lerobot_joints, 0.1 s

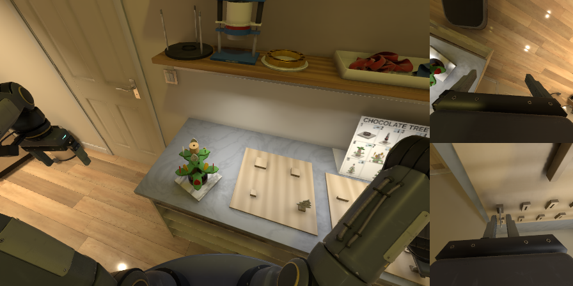R joints 32 36 -53 107 -28 3 74, 131 -692 906, -21 -54 -82, 93 -36 0, 20. L joints 4 11 -25 78 -13 82 -28, 400 463 1163, 0 0 -100, 0 100 0, 110. Torso joints 570. Base. Camera 53 -3 1586, 70 -2 -71, -3 -100 0
{"right_j1.pos": 32.4, "right_j2.pos": 35.9, "right_j3.pos": -53.5, "right_j4.pos": 106.5, "right_j5.pos": -28.2, "right_j6.pos": 3.1, "right_j7.pos": 73.9, "right_grip.pos": 18, "left_j1.pos": 3.9, "left_j2.pos": 11.2, "left_j3.pos": -25.4, "left_j4.pos": 78.4, "left_j5.pos": -13.0, "left_j6.pos": 81.9, "left_j7.pos": -27.7, "left_grip.pos": 100, "t1.pos": 569.8, "forward.pos": 0.0, "left.pos": 0.0, "turn_left.pos": 0.0}

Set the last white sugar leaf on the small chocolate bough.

{"right_j1.pos": 32.4, "right_j2.pos": 35.9, "right_j3.pos": -53.5, "right_j4.pos": 106.5, "right_j5.pos": -28.2, "right_j6.pos": 3.1, "right_j7.pos": 73.9, "right_grip.pos": 16, "left_j1.pos": 3.9, "left_j2.pos": 11.2, "left_j3.pos": -25.4, "left_j4.pos": 78.4, "left_j5.pos": -13.0, "left_j6.pos": 81.9, "left_j7.pos": -27.7, "left_grip.pos": 100, "t1.pos": 569.8, "forward.pos": 0.0, "left.pos": 0.1, "turn_left.pos": 0.0}
